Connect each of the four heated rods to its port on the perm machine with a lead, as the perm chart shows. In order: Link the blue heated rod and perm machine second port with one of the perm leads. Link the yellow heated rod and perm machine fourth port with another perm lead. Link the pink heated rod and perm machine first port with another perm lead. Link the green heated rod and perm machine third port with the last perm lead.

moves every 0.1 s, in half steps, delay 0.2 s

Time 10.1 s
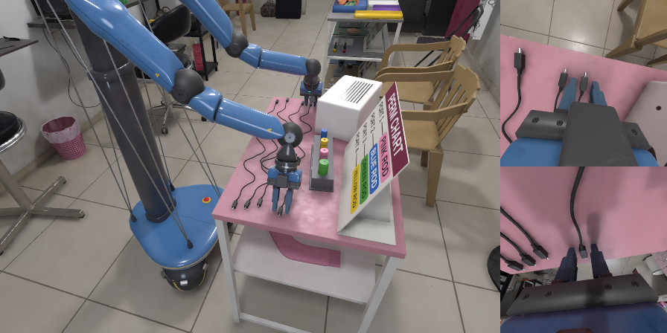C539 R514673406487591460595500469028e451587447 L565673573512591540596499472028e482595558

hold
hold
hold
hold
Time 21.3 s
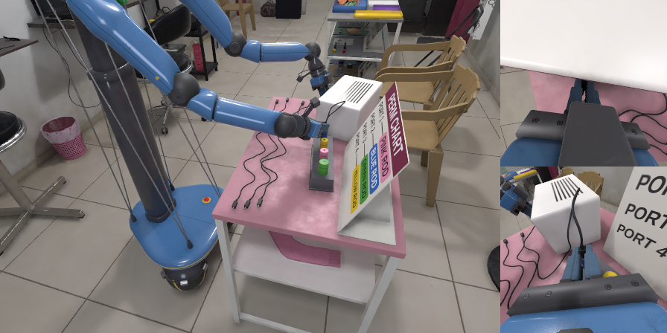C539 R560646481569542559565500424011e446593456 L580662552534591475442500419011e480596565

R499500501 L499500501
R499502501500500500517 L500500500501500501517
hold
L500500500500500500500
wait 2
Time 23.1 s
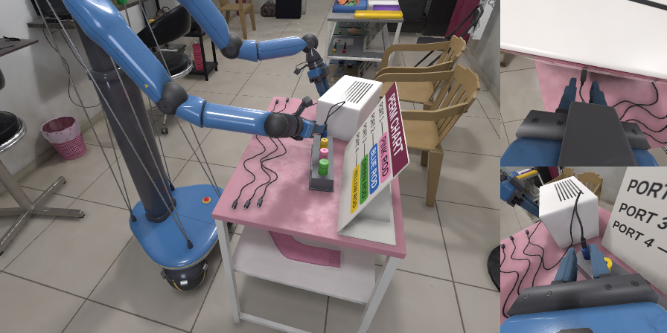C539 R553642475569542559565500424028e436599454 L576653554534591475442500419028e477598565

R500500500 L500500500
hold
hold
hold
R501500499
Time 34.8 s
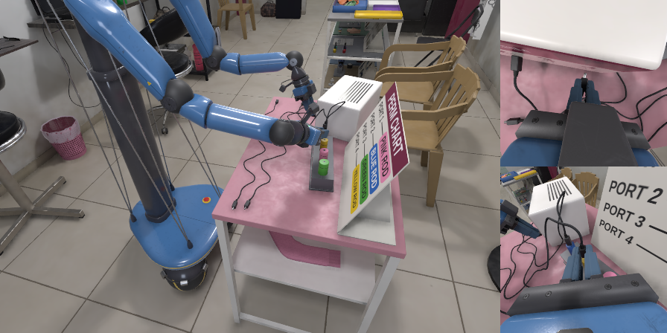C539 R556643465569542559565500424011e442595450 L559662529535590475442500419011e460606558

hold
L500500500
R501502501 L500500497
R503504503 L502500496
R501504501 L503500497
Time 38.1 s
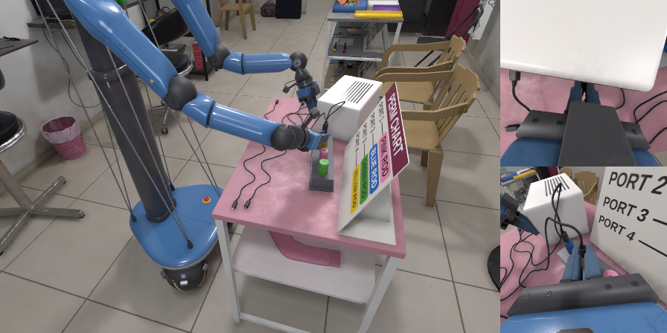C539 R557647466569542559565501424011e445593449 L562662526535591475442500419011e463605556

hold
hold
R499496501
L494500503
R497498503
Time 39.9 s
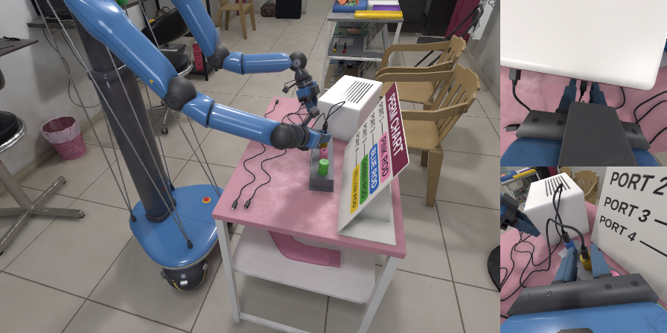C539 R557646466568543559565501424028e444593449 L562662527535591475442500419028e463605557

R477488483 L490476507
R476484479 L488472508
R476484479 L490470507
R480488483 L493476507
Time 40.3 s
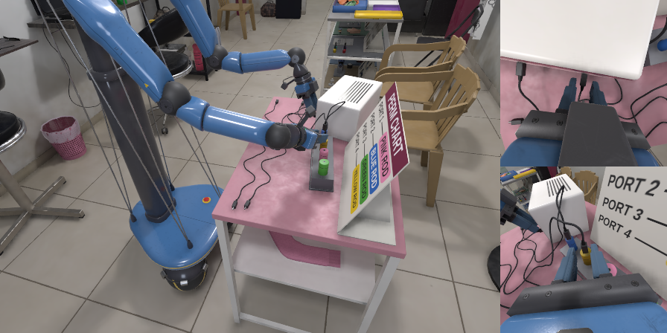C539 R553644463569543559565501424028e439596449 L560657528535590475442500419028e461606557

R485492486 L493484507
R492496494 L496492504
R497498500
hold
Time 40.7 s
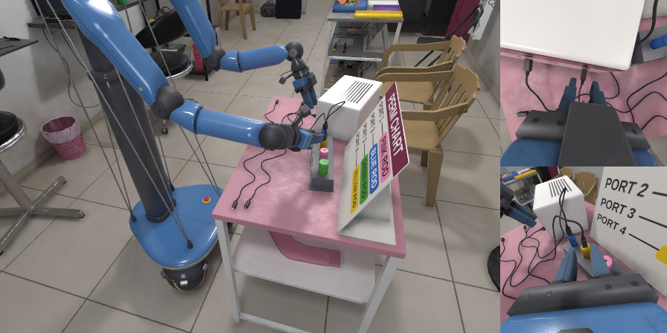C539 R549642459569543559565501424028e435599449 L558652529535590475442500419028e459607558

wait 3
R500500497
hold
R501500499
hold
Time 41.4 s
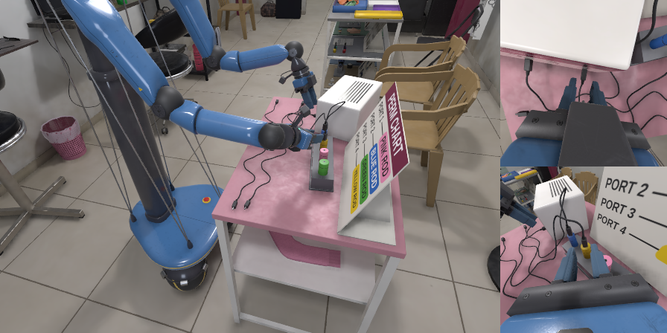C539 R549642459568543559565501424028e434599448 L558652529535591475442500419028e459607558

hold
hold
R493500498497500500500 L500498503500496500500
R488502495494498503500 L500498506500492500500
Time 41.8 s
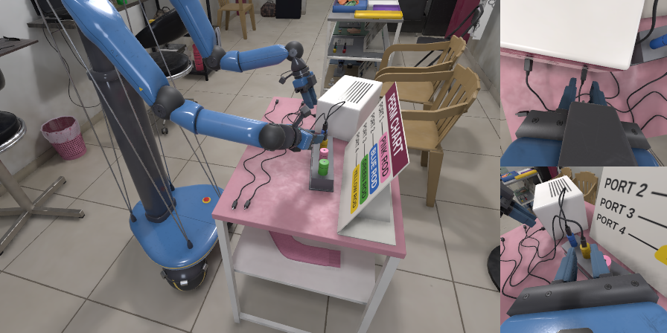C539 R549642459568543559565500424028e435599448 L558652529535591475442500419028e459607558

R482502492493496507500 L499498511500488500500
R477502489490496509500 L501498516500484500500
R468504483484496512500 L500498521500478500500
R461506481479494513500 L501498526500472500500
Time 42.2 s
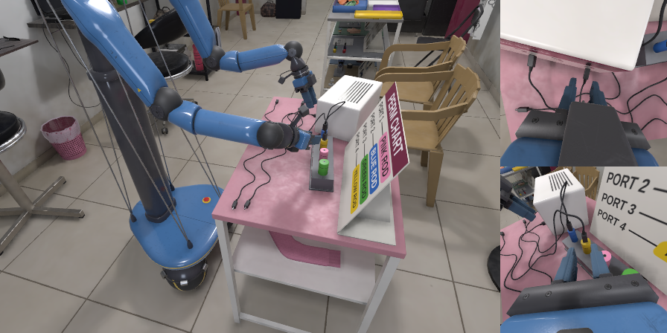C539 R546642457566548558567499425028e433600448 L558652531536591478448500415028e459607558

R457504479479494516500 L500498527500470500500
R456506478478494517500 L498498528500468500500
R457506476476494519500 L498498531500466500500
R457504474476494519500 L500498530500468500500
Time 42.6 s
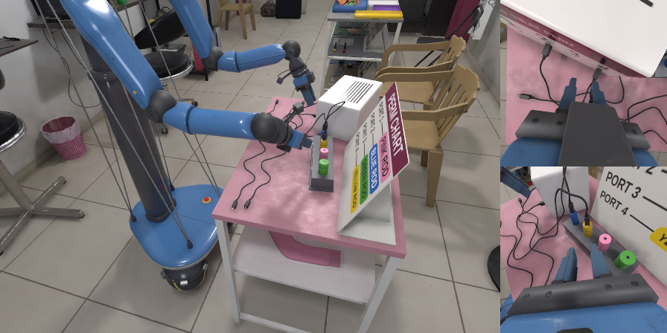C539 R537643453558563552570495429028e429602449 L558652537540591486467500405028e457607558

R457504474478492517500 L500498530500468500500
R460504474478492517500 L500498530500468500500
R460504474478494517500 L500500530500468500500
R460504474477494516500 L500500530500468500500
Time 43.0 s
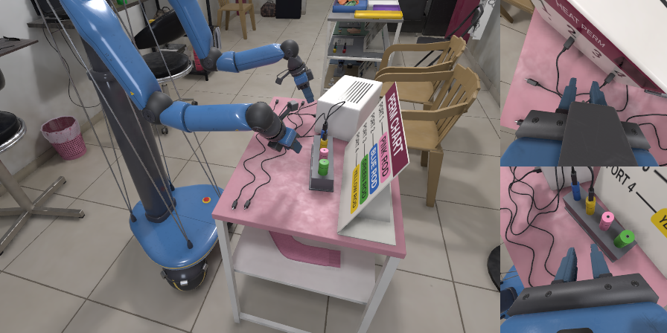C539 R528645447546578542574492433028e426604450 L558652543542591497493500400028e455608559

R460504474475492517500 L500500530500468500500
R460504474476492519500 L500498530500468500500
R463502474478494517500 L497498530501468501500
R463504474478494517500 L497500530501466501500
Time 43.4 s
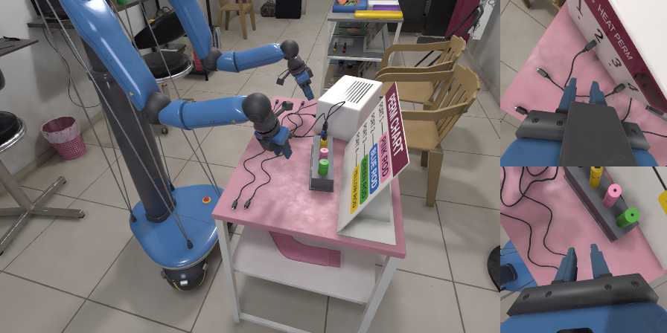C539 R519645441533590528579490439028e425604450 L558652550542591507518499402028e455608559

R463506471476494519500 L500502530501466499500
R465510473476494519500 L498502531501468499500
R465512473478492517500 L497504530500468500500
R465516473478492517500 L497508530500468500500
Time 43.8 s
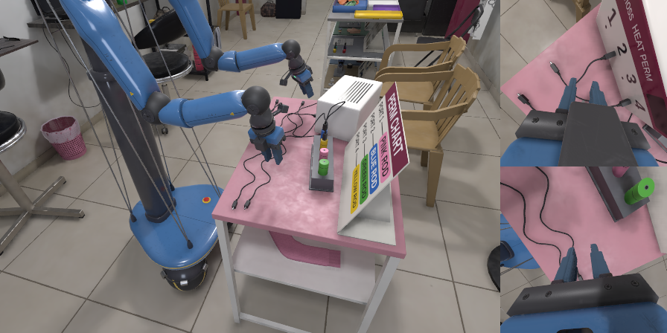C539 R511647435520597513583491444028e424605451 L558652557539590518542500409028e457608559

R465518473475494517500 L497510530500468500500
R466520471475494517500 L496510528500468500500
R468522470478494517500 L496510528500468500500
R468524470478494517500 L497512530500468500500
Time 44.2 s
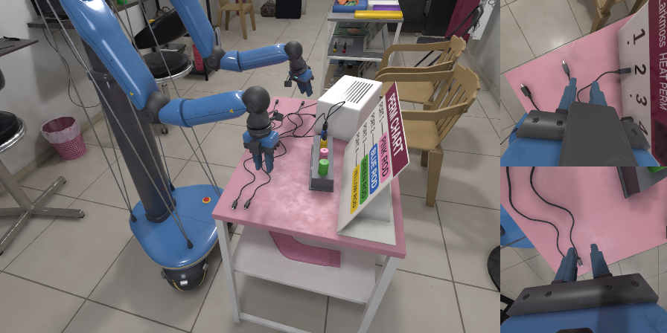C539 R503650428506600496586492450028e423605453 L557654563533591527563500423028e459607559

R466524471478494517500 L496514528500468500500
R467524473477494516500 L496514528500468500500
R472524474477494516500 L496512525500470500500
R474522475481494515500 L496512522501472501500
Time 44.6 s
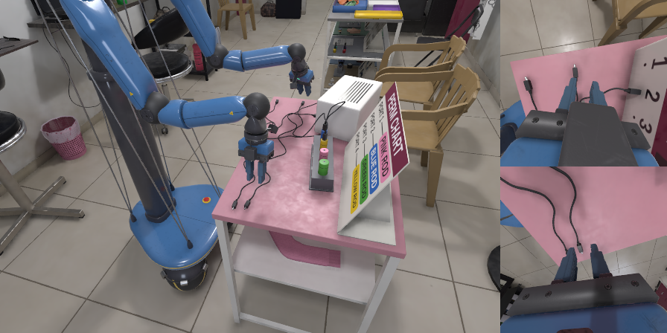C539 R495656422494598479590496456028e422606454 L557657570525591534581500441028e462606559

R478518479484494512500 L496510520501478501500
R484514485487496509500 L499506514500484500500
R491508490491498505500 L498506510500488500500
R495504494496500504500 L497502505500494500500
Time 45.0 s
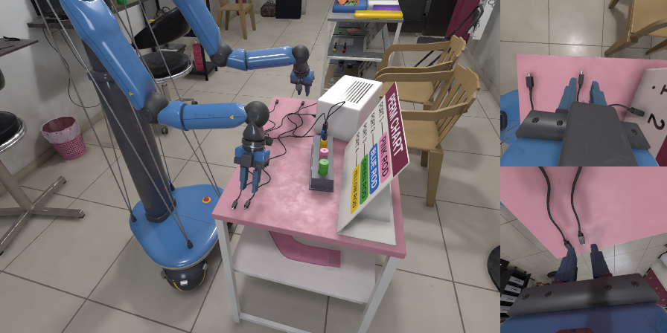C539 R490661417486592465592499460028e421606455 L556659575518591539591500458028e466604560

R496502498 L500500503
R499500499
hold
hold
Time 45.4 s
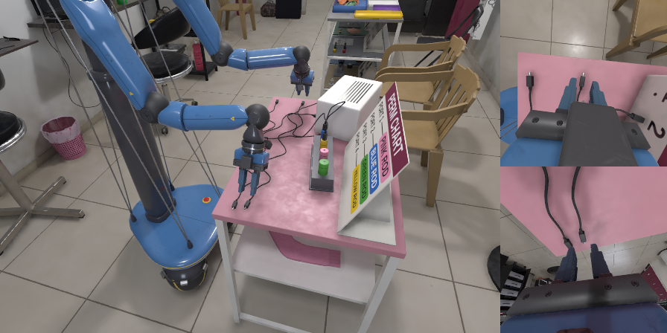C539 R489662415483591462592500460028e421606456 L556660576516591539592500462028e467604560

R500504500 L500504500500498500500
R500510500 L499510501
R500516500500498500500 L499516501
R500522500 L500524500
R499528499 L500532500
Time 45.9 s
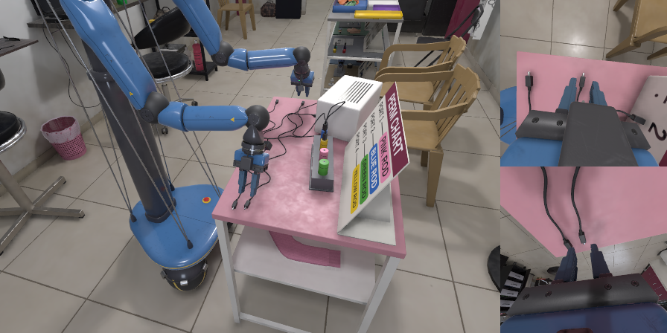C539 R489663415483591462592500460028e421606456 L556661576516591539593500462028e467604560

R499530499499500499500 L500536500
R499526499 L499532501499502499500
R500522500 L497524500
R500514500 L497516500
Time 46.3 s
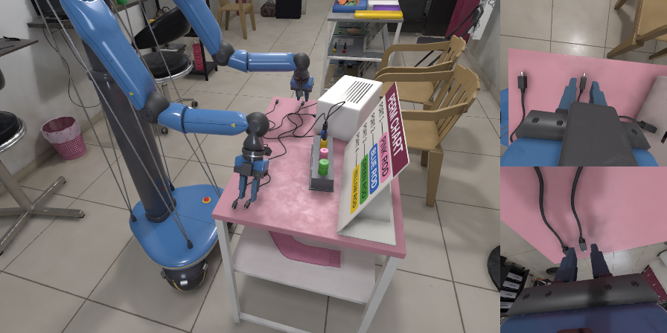C539 R489669415484591461592500461028e421606456 L556668576516591539593500462028e468603560

R500506500 L500508500
R500502500 L500504500
hold
R500500500
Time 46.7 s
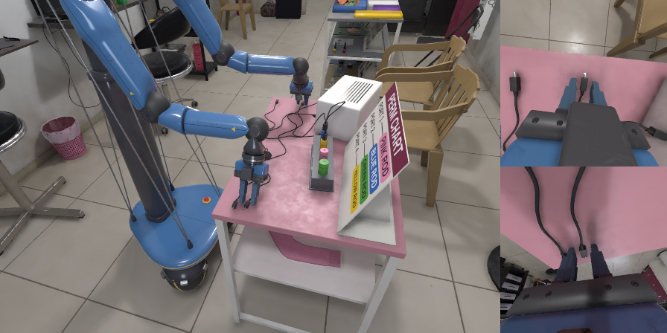C539 R489672415484591461592500461028e422606456 L556672576516591539592500462028e468603560

R500500500500498500472 L500498500500500500472
hold
R500498500500500500500
hold
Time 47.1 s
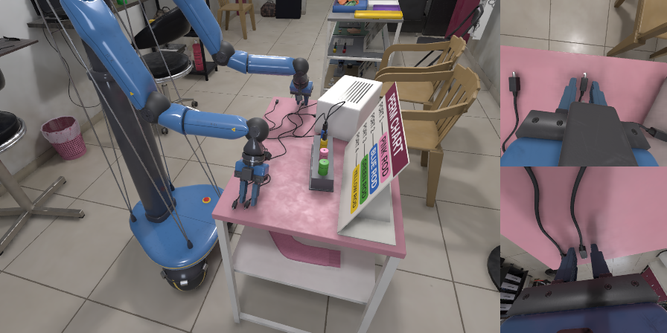C539 R489673415484591461592499462028e422606456 L556672576516591539592500462028e468603560

hold
hold
hold
hold
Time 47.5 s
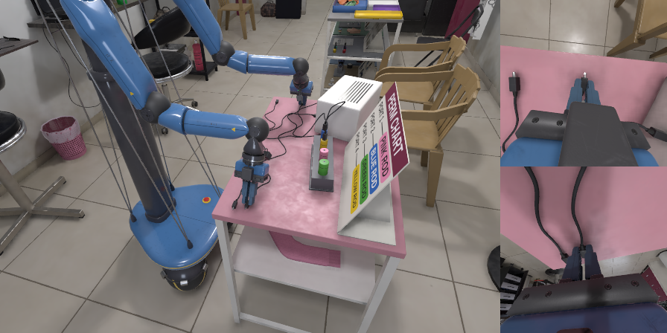C539 R489672415484591461592499462011e422606456 L556672576516591539592500462011e468603560

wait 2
R500496500 L500496500
R501488501501500499500 L503488500500504500500
R505480503504502496500 L504480499500508500500
R507472505504502496500 L504474499500510500500
R510464508507502496500 L507470499500512500500
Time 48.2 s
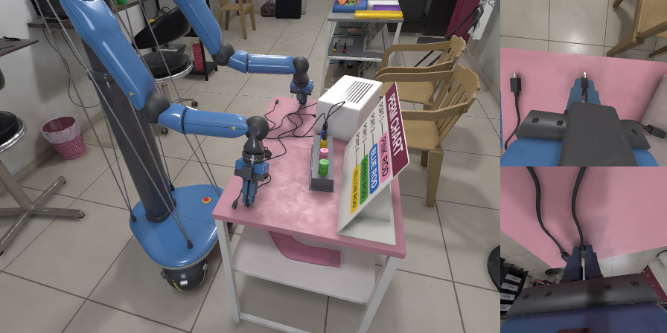C539 R489671415485591461592499462011e421606456 L556671576517591539592500460011e468603560

R514462509509502495500 L510470499500516500500
R516462509510504493500 L510476499500518500500
R521466511512504492500 L510482499500520500500
R523468514513504491500 L511486498500522500500
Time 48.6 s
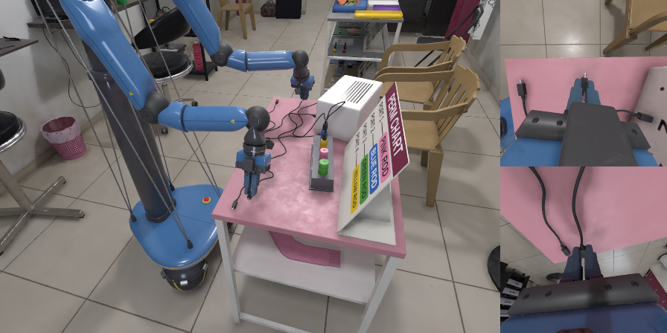C539 R492663417488594467591498460011e421606455 L558664576521591536587500450011e466604560

R525470515515504489500 L513488496500524500500
R525470515518504487500 L513488496500524500500
R526472517518504487500 L513488499501524499500
R529472520519506485500 L513490499500526500500
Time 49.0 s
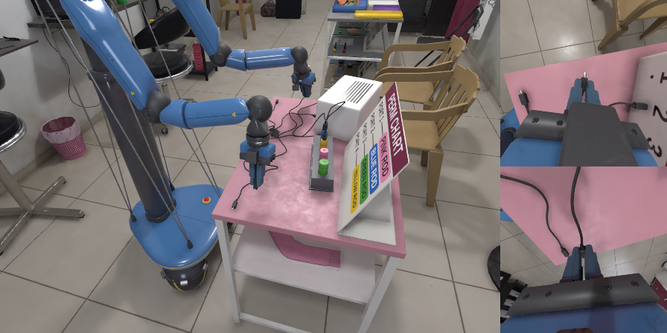C539 R498656420495597478590495457011e424605454 L561661575527591532576500436011e465605561

R529472520519506485500 L513490496500526500500
R532472520521506484500 L513492496499528499500
R533474522523506484500 L511494498500528500500
R533476522523506484500 L511494498500528500500
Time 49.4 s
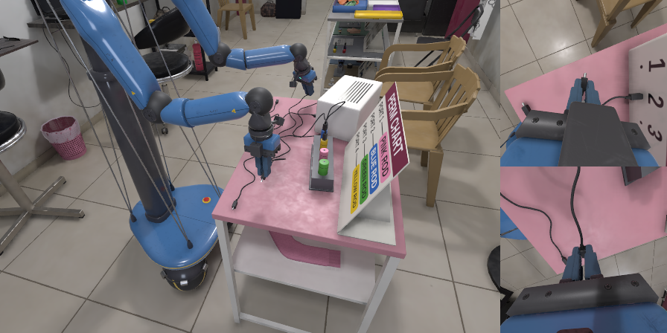C539 R504650424505600493587492452011e425604452 L564659574533591526562500422011e464605562

R533478522522506483500 L514492498500530500500
R533480522522506483500 L514494498500530500500
R534480523525508483500 L513496496500530500500
R536484522525508483500 L513498496500530500500
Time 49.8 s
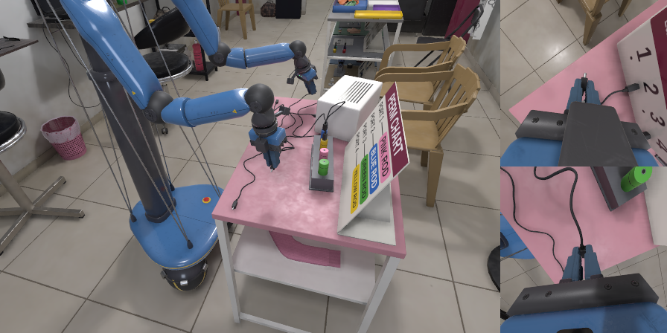C539 R511644429518598510584490446011e427603450 L567658574538591518542500409011e464605563

R537486520524506481500 L514498495499530499500
R536488522524506481500 L513498494499530499500
R536490522524506481500 L512498495500530500500
R536492519524508481500 L511500498500530500500
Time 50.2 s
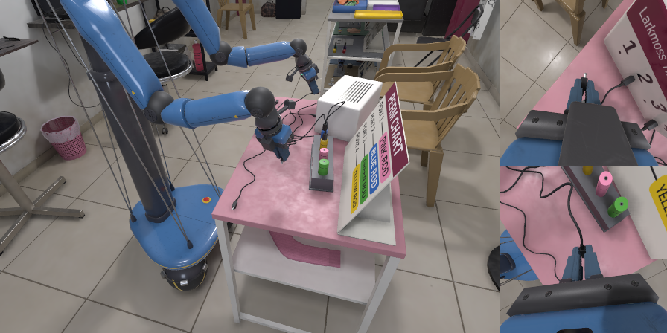C539 R520641434531591526579490440011e428602448 L570658573542591508520499402011e465605565

R536494519525508483500 L511502498500530500500
R539494519522506483500 L511502498500530500500
R541494519522506483500 L513500496500530500500
R544496519522506483500 L513500496500528500500
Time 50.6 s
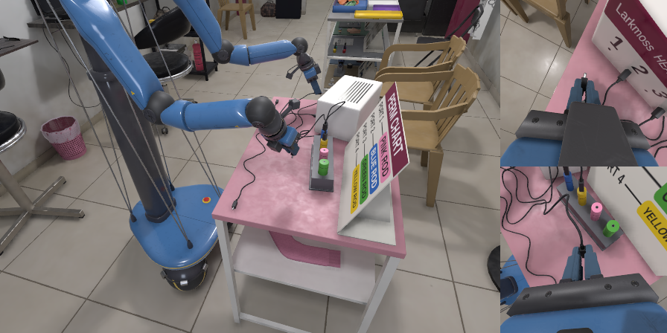C539 R528640439544580540575492434011e429602446 L572658572542591498497500400011e467603566

R543496518521506484500 L511502498500528500500
R543494518519506485500 L511502498500526500500
R543494518518506487500 L513504496500526500500
R540494518518506487500 L513504496500526500500
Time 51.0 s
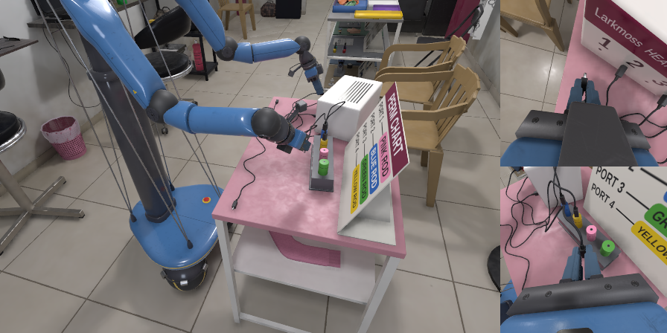C539 R538639443555566550571494429011e431600445 L575658572541591489474500403011e471601568

R539496516516504488500 L513504496500524500500
R536496516515504489500 L517502495500522500500
R532496514512504489500 L520504495500520500500
R525506513510504491500 L522504494500518500500
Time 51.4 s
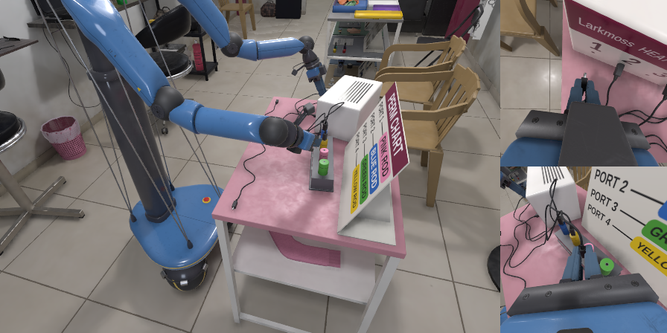C539 R547638447563554556568497426011e436598444 L578660571538591481456500410011e476598570

R519512510510504493500 L520504490500514500500
R512518508509502495500 L521502487500512500500
R508520506504502496500 L518504484500510500500
R505516503503502497500 L512502486
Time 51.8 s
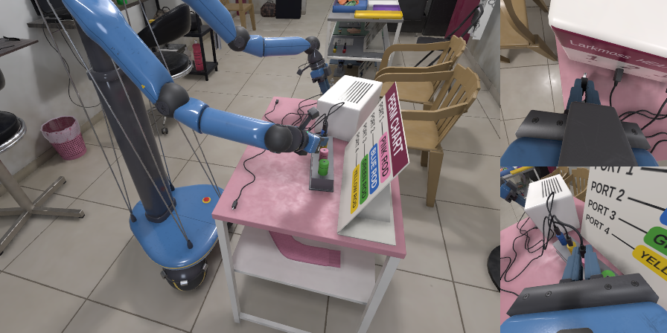C539 R552640449568545558565500424011e440595443 L583661569535591477445500416011e484593571

R503510503 L507500493500502500500
hold
hold
hold
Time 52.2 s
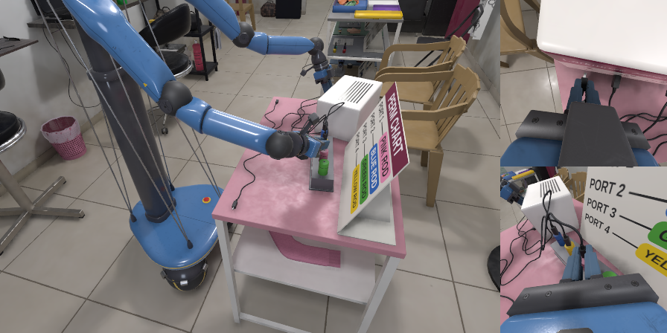C539 R554643450569543559565500424011e442593443 L586661567534591475442500419011e488589571

R499500499
hold
R501502501 L501500499
L503500497
R501502501 L504498496
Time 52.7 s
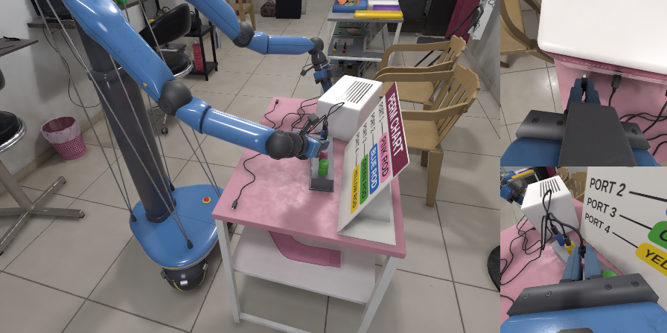C539 R553643450569543559565500424011e442593443 L586661567534591475442500419011e489589571

R500504500
R499504501 L503500497
R499504501 L504500496
R500506500 L504498496
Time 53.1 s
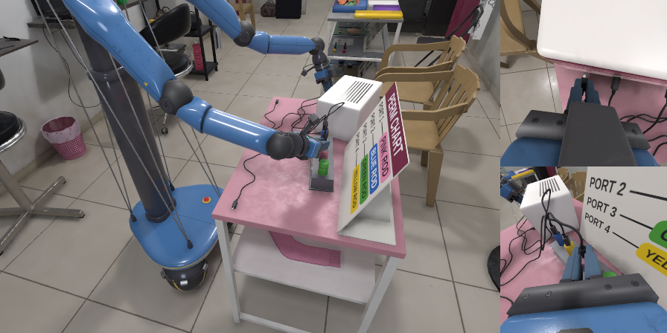C539 R554644450569543559565500424011e443593443 L587661566534591475442500419011e490588571

R500508500 L504498496
R500510500500500500500 L507498496
R500512500 L509498495
R499514499 L510500493
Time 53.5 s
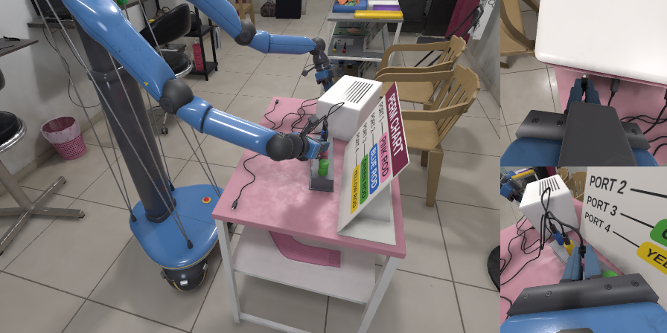C539 R554645450569542559565500424011e443592443 L587661565534591475442500419011e491587571

R499516499 L512500492500500497500
R500518500 L513500491
R501522501 L515500489
R501524501498500504500 L518500490497500497500
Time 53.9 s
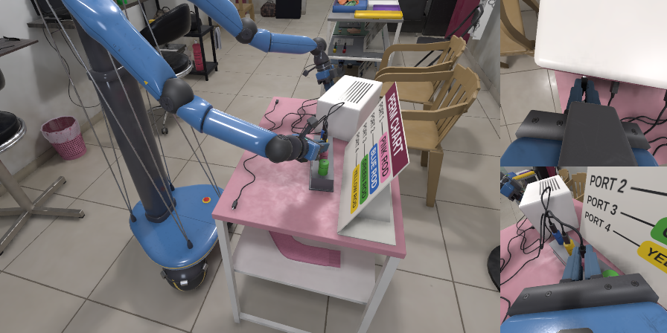C539 R554645450570541559565499424011e444591442 L588661565534591476442500419011e492586571

R500522500497498505500 L516500488
R500526500 L516500488
R501528501 L519500485
hold
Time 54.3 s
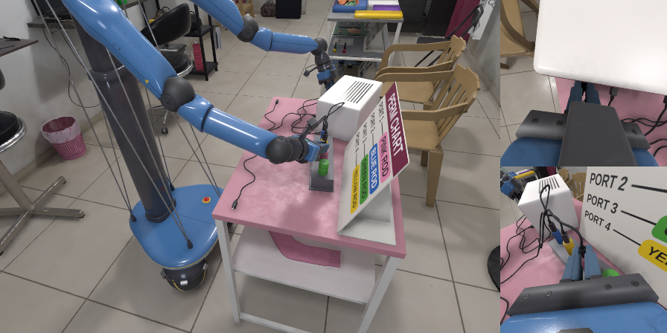C539 R554646450569541559565499424011e446590442 L589661564534591475442500419011e494584570

hold
R501524501 L515500489
R500520500 L510498493
R500512500498500504500 L507498496
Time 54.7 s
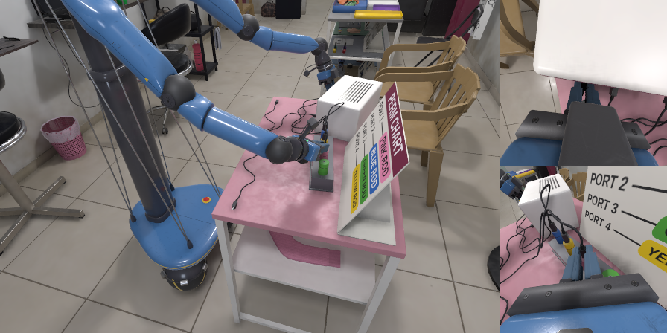C539 R554646451569541559565499424011e447589441 L589661564534591476442500419011e495583570

R500506500 L501498499499500499500
R500502500 L499498501
R500498500 L496498501
R499496499500502500500 L496498501
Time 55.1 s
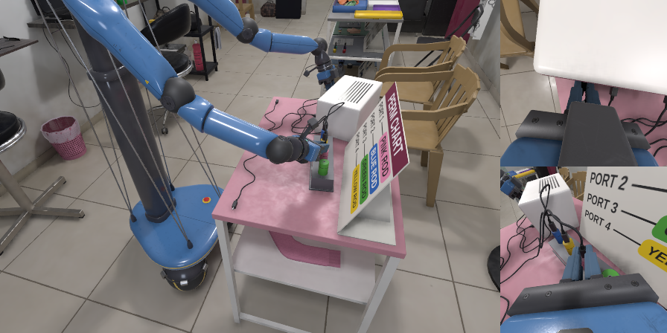C539 R554646450569542559565500424011e445591442 L589661564534591475442500419011e493586570

hold
hold
hold
hold
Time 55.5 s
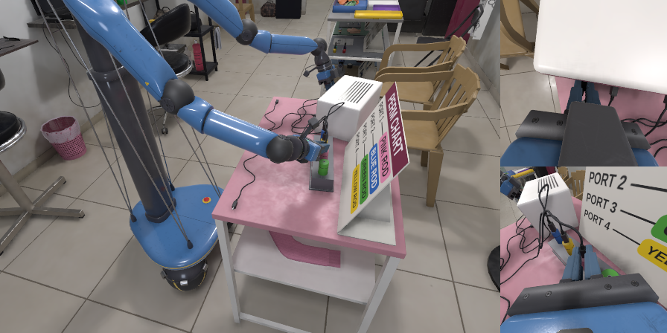C539 R554646450569543559565500424011e444592442 L589661564535590475442500419011e492587570

L494498503
R497496503
hold
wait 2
R497500500 L497498503
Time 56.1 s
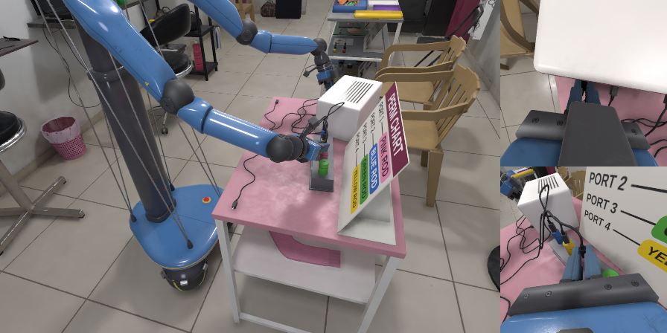C539 R554646451569543559565500424011e443592443 L589661564535590475442500419011e492587570

R497502500500500500517 L499498501501500501517
R499500501
hold
hold
hold
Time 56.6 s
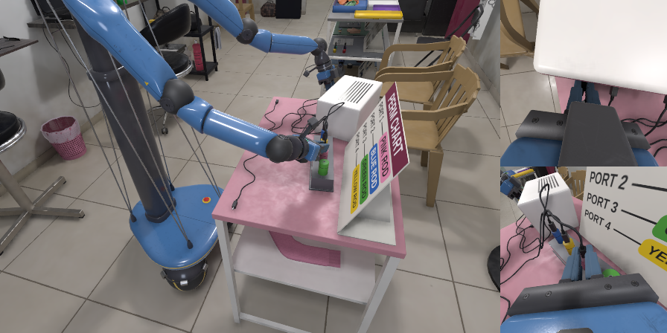C539 R554646451569543559565500424019e444592443 L589661564534591475442500419011e492586570

hold
R499500499
R495498494 L497496500
R489494491 L494488503
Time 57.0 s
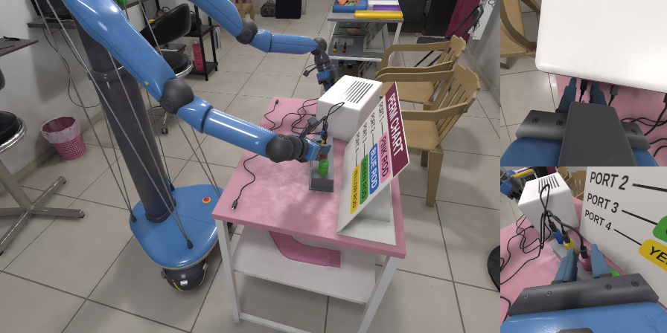C539 R554646451569543559565500424028e444592443 L589661565534591475442500419028e492586571

R484488488 L491482505
R478484485 L490476507
R474484480 L488472508
R476484479 L487472509
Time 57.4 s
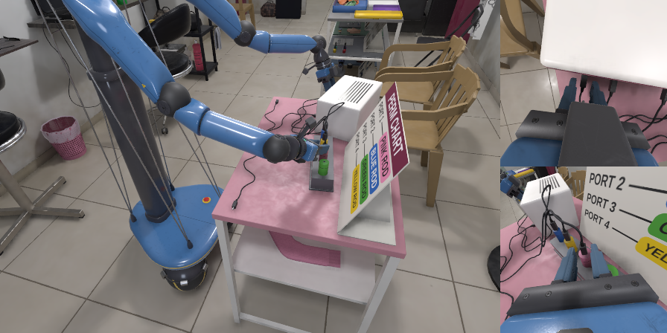C539 R551645448569543559565500424028e441594443 L588658565534591476442500419028e490588571

R480486483 L491474508
R485490486 L494482505
R490496492 L497492503
hold
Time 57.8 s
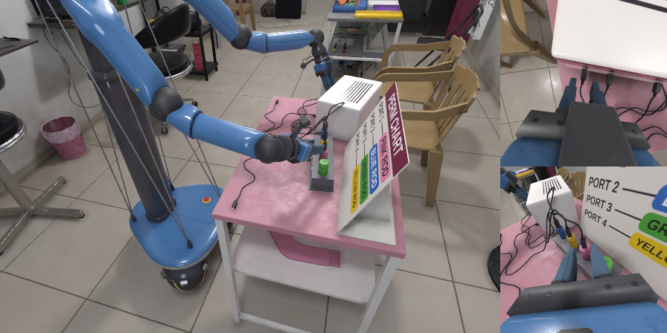C539 R546641444569543558565500424028e435597442 L585652567534591476442500419028e486591571

hold
L500498500
hold
hold
R500500500
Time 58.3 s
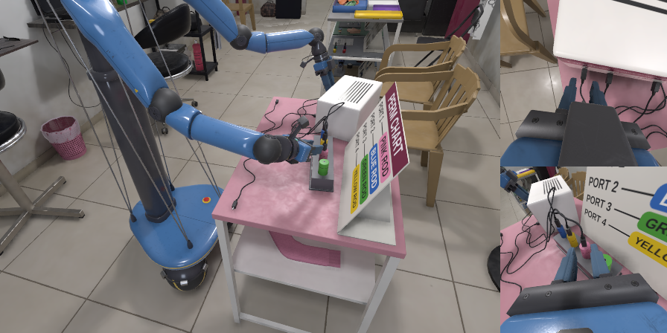C539 R545641444569543559565500424028e434598442 L585652567534591475442500419028e486592571

hold
R501500499
hold
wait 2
R494500500499498501500 L496498501500498500500
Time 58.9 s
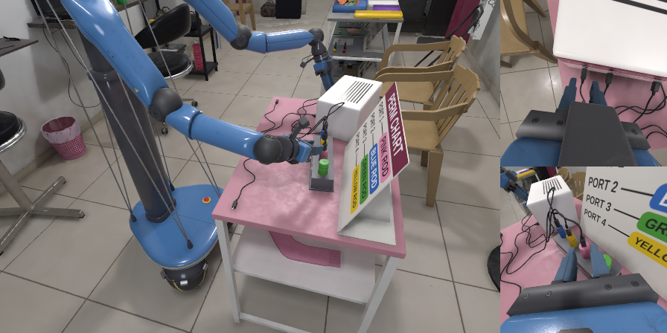C539 R546641443569543559565500424028e435598442 L585652567534591475442500419028e486592571

R487502498494498503500 L493498504500492500500
R479502495491496505500 L487500504500486500500
R472502493488494508500 L480498505500482500500
R464504490482494510500 L474496507499476499500
R457506488479494513500 L470498508500472500500
